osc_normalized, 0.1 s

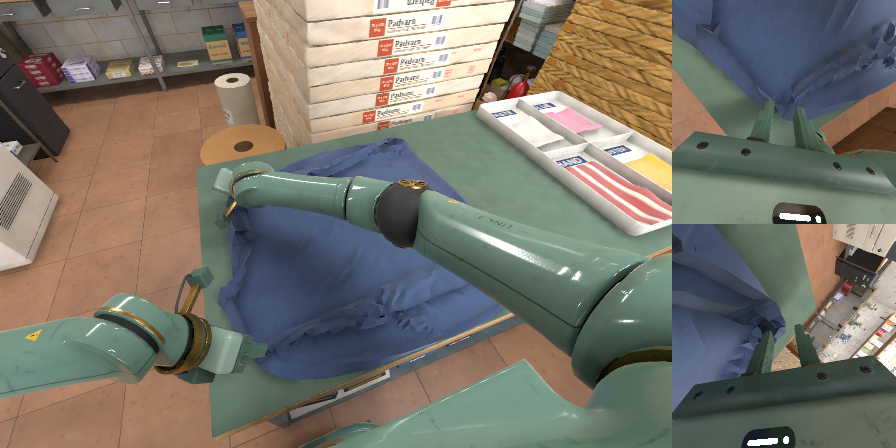R 711 41 877, 74 27 -62, 22 77 60, 30. L 321 60 870, 7 -42 -91, -60 -75 30, 28. Base. Head -20 50. Camera 145 -26 1352, 60 -22 -77, -34 -94 0

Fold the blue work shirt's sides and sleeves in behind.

[-0.035, -0.013, 0.066, 0.000, 0.000, 0.000, 0.45, -0.002, 0.015, 0.053, 0.000, 0.000, 0.000, 0.40, 0.000, 0.000, 0.000, 0.000, 0.000]
